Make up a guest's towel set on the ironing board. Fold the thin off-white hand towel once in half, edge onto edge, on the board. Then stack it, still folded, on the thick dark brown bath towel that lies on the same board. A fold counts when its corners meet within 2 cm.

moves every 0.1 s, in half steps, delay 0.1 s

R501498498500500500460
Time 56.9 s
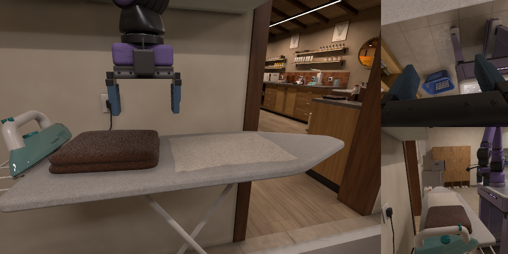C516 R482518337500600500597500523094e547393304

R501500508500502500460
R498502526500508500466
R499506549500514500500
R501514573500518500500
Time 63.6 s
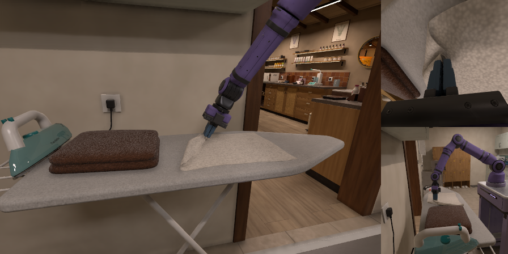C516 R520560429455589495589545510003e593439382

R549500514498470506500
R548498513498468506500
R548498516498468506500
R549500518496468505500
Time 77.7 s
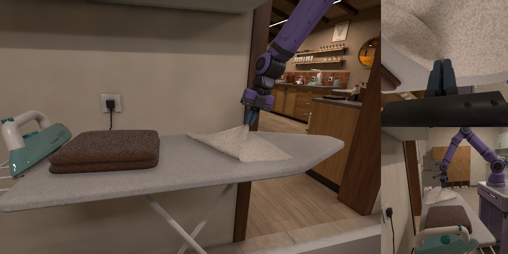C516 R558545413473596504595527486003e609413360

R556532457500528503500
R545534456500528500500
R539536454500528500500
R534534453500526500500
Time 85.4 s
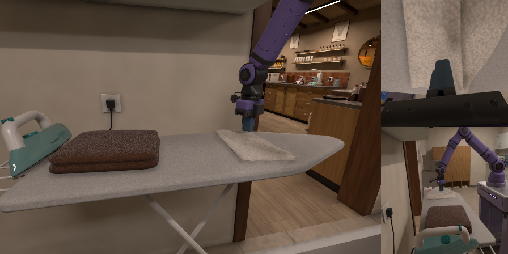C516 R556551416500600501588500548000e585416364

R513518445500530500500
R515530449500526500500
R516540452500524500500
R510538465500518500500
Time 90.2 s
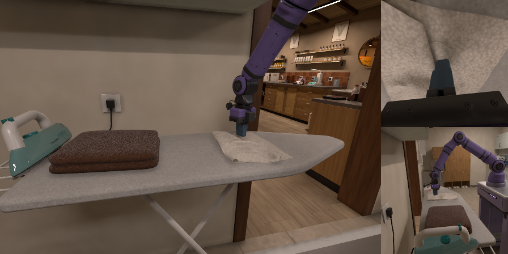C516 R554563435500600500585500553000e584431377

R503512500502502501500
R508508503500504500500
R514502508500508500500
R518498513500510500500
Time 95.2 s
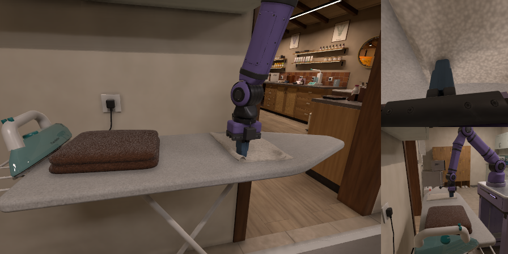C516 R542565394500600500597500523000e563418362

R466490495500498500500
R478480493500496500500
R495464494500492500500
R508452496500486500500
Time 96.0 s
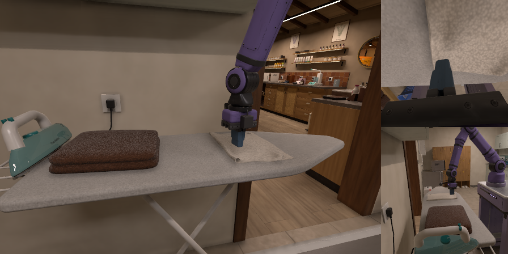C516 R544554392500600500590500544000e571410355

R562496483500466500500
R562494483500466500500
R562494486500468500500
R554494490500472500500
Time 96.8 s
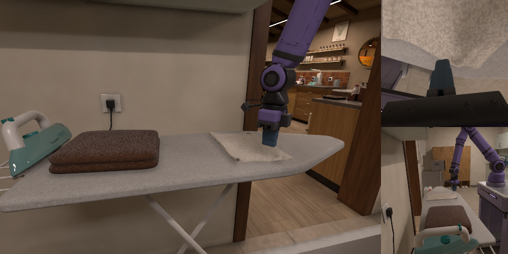C516 R564553388500600500568500574000e587407355

hold
hold
R518508496500494500500
R536516494500488500500
R550520492500484500500
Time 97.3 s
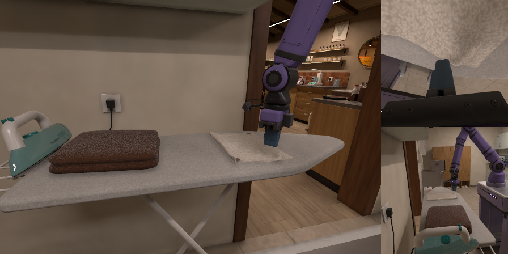C516 R567554388500600500565500576000e589408356

R559522491500480500500
R549522494500482500500
R534520498500486500500
R512518501
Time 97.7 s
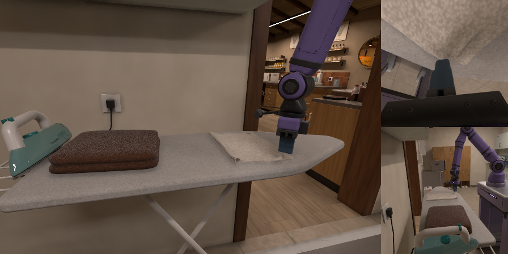C516 R577559387500600500555500584000e595411359

R495518506
R486514509
R486510509
R484508508
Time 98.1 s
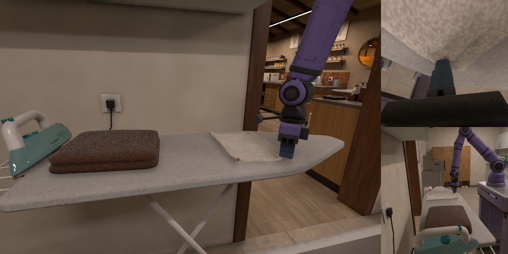C516 R576563389500600500553500585000e593414363

R485508507
R484504505
R484500505
R484498505
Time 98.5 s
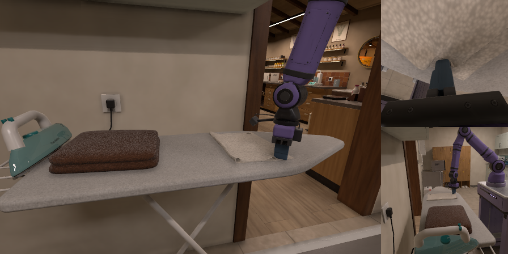C516 R573565390500600500553500585000e590415364

R484498505
R484500505
R485500507
R485498507
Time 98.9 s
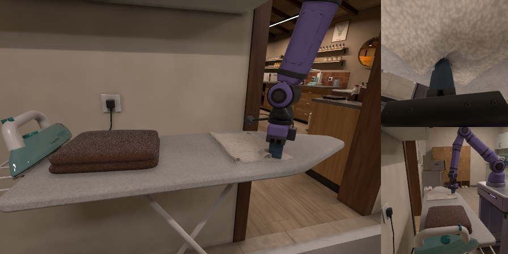C516 R570565392500600500553500585000e589416365

R484500505
R485500504
R485496504
R486492505
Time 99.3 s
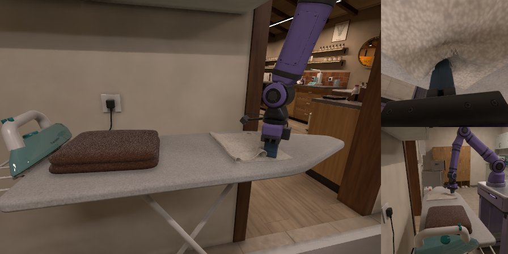C516 R566565394500600500553500585000e587417365

R489484505
R491472506
R491462506
R488462506
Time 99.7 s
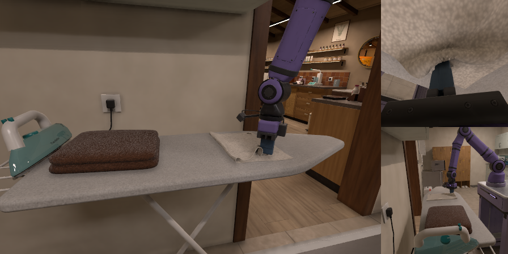C516 R564561395500600500553500585000e589414362

R488468506
R492482504
hold
hold
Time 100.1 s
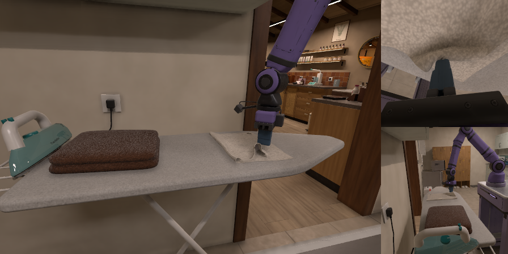C516 R562555397500600500553500585000e590412360

hold
hold
hold
hold
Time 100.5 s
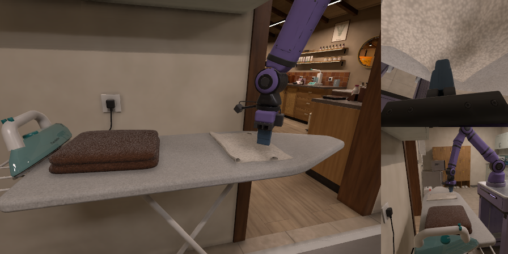C516 R562555397500600500553500585000e590412360

R491508488
R481518479500502500500
R473526475500504500500
R475528477500504500500
R483524483
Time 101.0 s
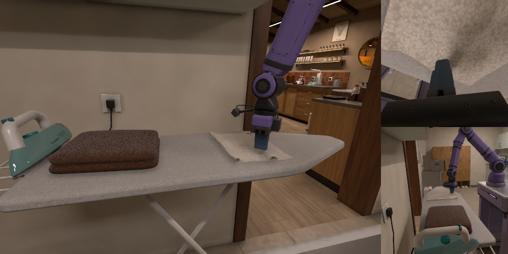C516 R557560393500600500555500584000e582414362

R491518488
R495516494
R492514494
R482508494
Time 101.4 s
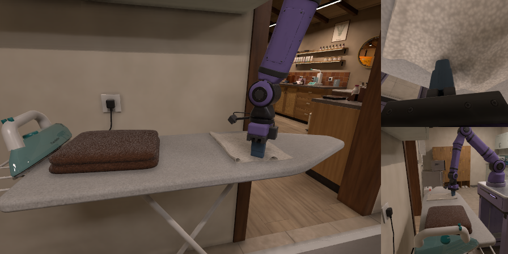C516 R555565391500600500555500583000e578417364

R473502493
R468502494
R469502495
R469504495
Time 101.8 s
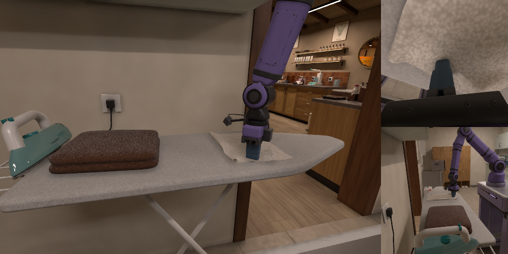C516 R550565390500600500555500583000e574417364

R469504495
R470502493502502501500
R476496495
R491476496500502500500
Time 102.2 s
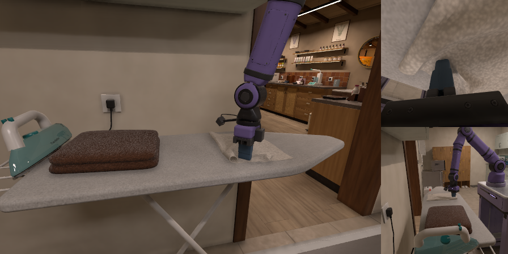C516 R544565389500600500556500583000e569417363

R508456496500504500500e534472480
R532452496500504500500
R554462497500504500500
R567474500500504500500
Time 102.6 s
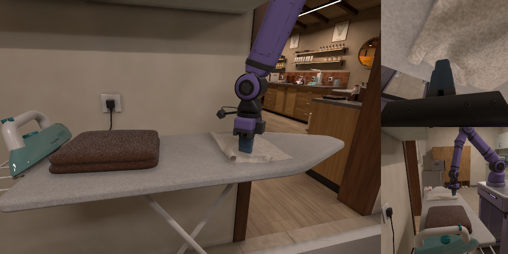C516 R548557389500600500558500582000e578411358

R572484501
R558492498500502500500
R541496495
R519498494
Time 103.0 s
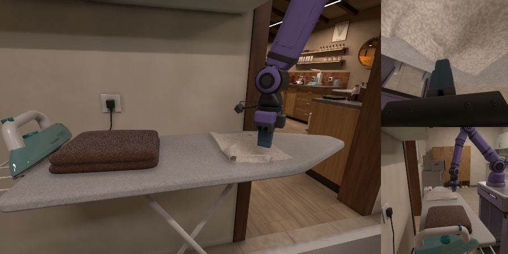C516 R562554389500600500559500580000e587408356

hold
hold
R504510488
R511522478
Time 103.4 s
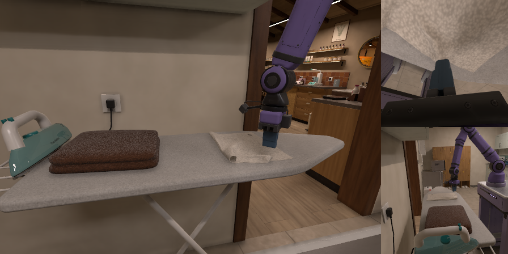C516 R563554388500600500560500580000e587408356

R512528474
R509528474500498500500
R503524482
R498520493
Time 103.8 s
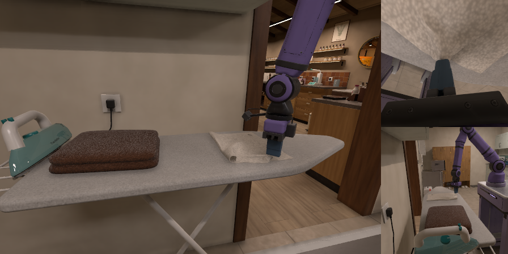C516 R566561383500600500559500581000e583411359

R494516501
R491512506
R491508506
R491506506
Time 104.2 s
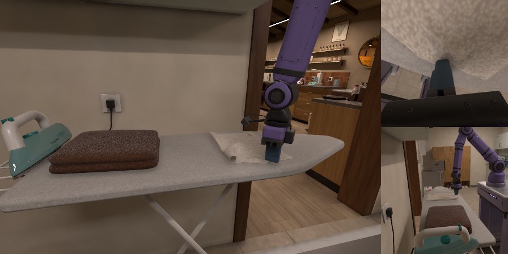C516 R564565384500600500559500581000e580414362

R490502507
R487502511
R488502509
R487502508
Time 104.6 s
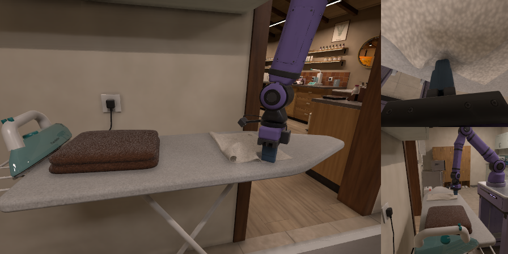C516 R562565386500600500559500581000e579415363

R487502508
R487502508
R487502508
R485502507
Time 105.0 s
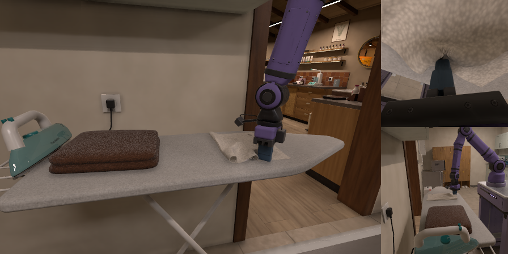C516 R560565388500600500559500581000e579416363

R489500505
hold
hold
hold
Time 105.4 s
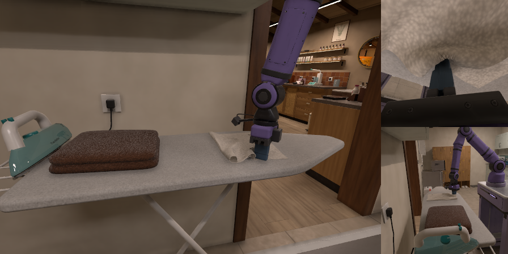C516 R558565389500600500559500581000e578416363

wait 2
R508502493
R515502486
R517500483
R519498484
R519498487
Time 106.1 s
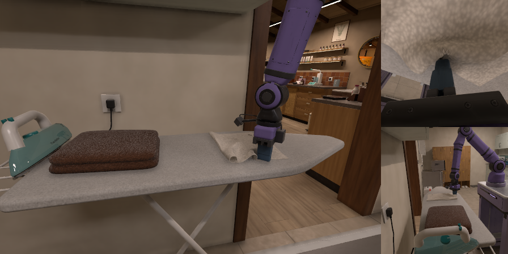C516 R561565386500600500559500581000e579415362

R518498489
R518498493500498500500
R517496500500496500500
R518496503500494500500
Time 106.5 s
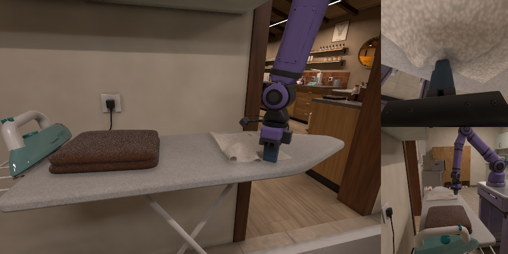C516 R565565385500600500558500581000e582414362

R518496503500494500500
R519498504500494500500
R522498507500494500500
R524498505500494500500
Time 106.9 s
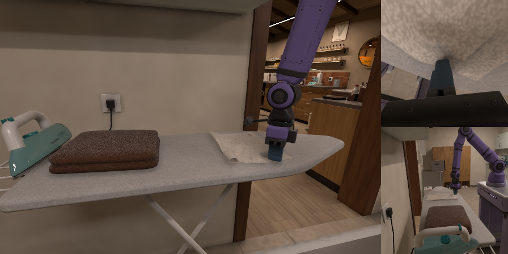C516 R569564386500600500554500584000e586414363

R524498505500492500500
R522500507500492500500
R518500506500494500500
R512500501
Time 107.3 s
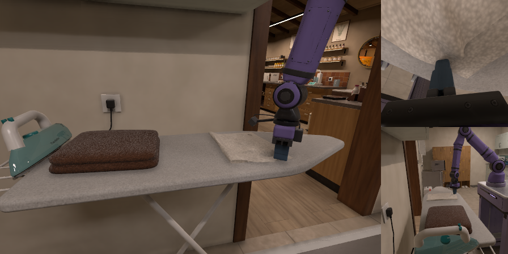C516 R574565388500600500549500587000e591415364

hold
R500498497
hold
R501498498
R509498502500498500500
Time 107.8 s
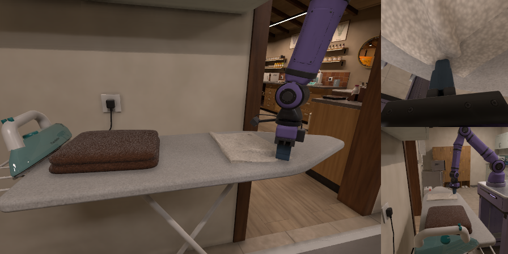C516 R575565388500600500549500587000e592415364

R519498504500496500500
R524498505
R522498504500496500500
R523500502
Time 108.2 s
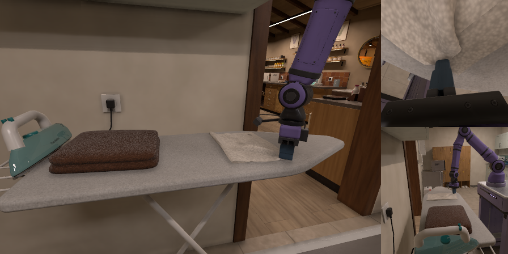C516 R579565389500600500547500588000e596415364

R525500503502496501500
R524500505503496500500
R525500503501496498500
R525500503500496500500
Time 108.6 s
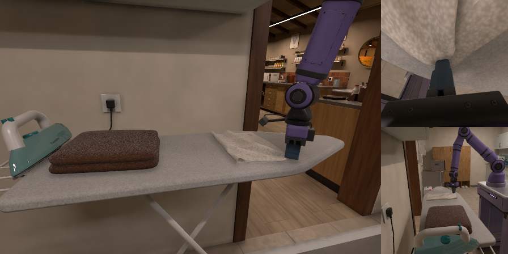C516 R584565391500600501544500590000e600415364

R526500505500496500500
R522498504500496500500
R520498503500496500500
R513498502
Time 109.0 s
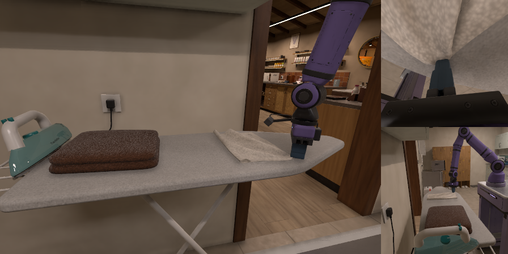C516 R589565392499600500541500591000e606416364

hold
hold
hold
R500484497
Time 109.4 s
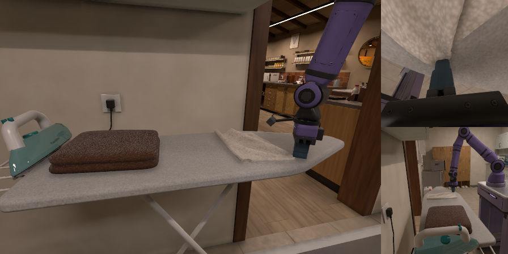C516 R591565392499600500541500591000e607416364

R498468499
R494462508
R486462522500502500500
R476466542500504500500
